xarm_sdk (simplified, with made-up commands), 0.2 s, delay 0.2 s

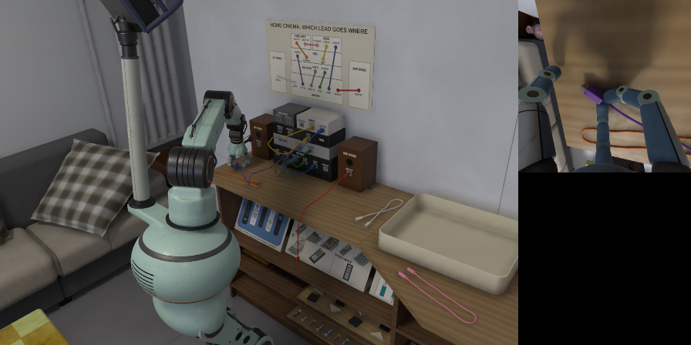R 538 442 7, 10 18 -98, -47 -86 -21, 47, tips 0 -76 148, 8 2 135, -9 1 136. Base. Camera -691 -986 923, 62 64 -45, 69 -72 -7
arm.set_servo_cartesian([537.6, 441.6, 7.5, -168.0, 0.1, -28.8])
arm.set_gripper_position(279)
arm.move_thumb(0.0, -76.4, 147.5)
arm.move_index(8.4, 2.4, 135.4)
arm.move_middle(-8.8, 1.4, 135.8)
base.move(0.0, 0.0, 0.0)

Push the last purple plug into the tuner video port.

arm.set_servo_cartesian([536.6, 441.9, 26.3, -164.3, 0.4, -28.7])
arm.set_gripper_position(145)
arm.move_thumb(0.0, -61.4, 146.9)
arm.move_index(3.3, 2.4, 132.4)
arm.move_middle(-2.8, 1.4, 132.8)
